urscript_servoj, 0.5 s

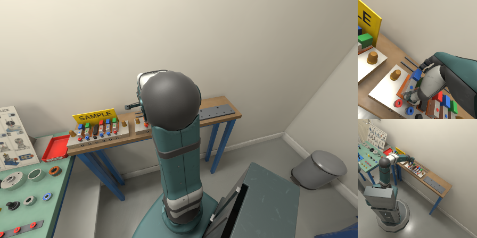R joints 31 4 122 17 7, 488 -232 81, 5 6 -100, 80 -59 0, 43, tips 15 7 124, 15 86 126, 6 44 63. Torso joints 544. Base. Head -53 44. Camera -10 107 600, 43 -57 -69, -80 -60 0
servoj([0.5370, 0.0681, 2.1240, 0.2992, 0.1251])
rq_move(140)
set_thumb([0.015, 0.007, 0.124])
set_index([0.015, 0.086, 0.126])
set_middle([0.006, 0.044, 0.063])
set_torso([0.544])
set_base([0.000, 0.000, 0.0000])
set_head([-0.9239, 0.7677])

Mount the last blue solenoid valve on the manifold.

servoj([0.5363, 0.0742, 2.1374, 0.2762, 0.1377])
rq_move(181)
set_thumb([0.016, 0.028, 0.122])
set_index([0.016, 0.065, 0.124])
set_base([0.000, 0.000, -0.0004])
